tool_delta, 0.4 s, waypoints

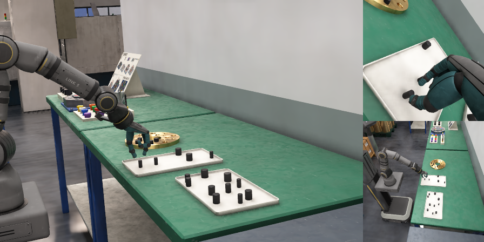R -153 391 1437, 0 100 0, 82 0 57, 12, tips 13 22 104, 13 56 105, 5 36 62. Base. Camera 441, -1 20 98, 100 5 0

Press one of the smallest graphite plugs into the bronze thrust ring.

R500499521500500500501t500500501i500500500m500500500 B500500500
